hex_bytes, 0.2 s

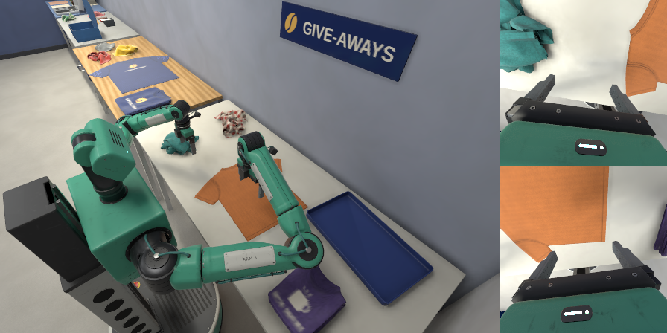R 2 733 667, 0 100 0, 62 0 -79, 110. L -318 804 1003, 0 100 0, 62 0 -79, 110. Base. Camera 950, 0 69 73, 100 0 0

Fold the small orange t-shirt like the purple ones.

80080080080080080000080080080080080080000080054A802
